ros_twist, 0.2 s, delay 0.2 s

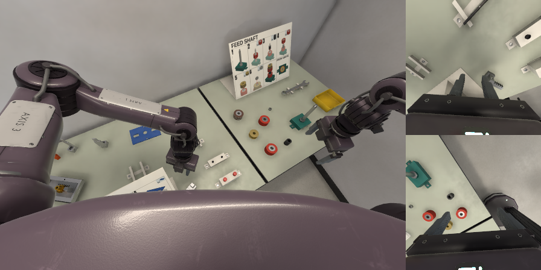R 360 -423 193, 0 0 -100, -100 0 0, 110. L 305 82 86, -16 13 -98, -29 -95 -8, 39. Base. Camera 121 -3 725, 48 0 -88, -1 -100 0

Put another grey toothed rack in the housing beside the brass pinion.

right_twist: {linear: {x: 0.000, y: 0.000, z: 0.000}, angular: {x: 0.00, y: 0.00, z: 0.00}}
right_gripper: {position: 0.110}
left_twist: {linear: {x: -0.074, y: -0.051, z: -0.023}, angular: {x: -0.10, y: 0.09, z: -0.61}}
left_gripper: {position: 0.039}
cmd_vel: {linear: {x: 0.000, y: 0.000}, angular: {z: 0.00}}
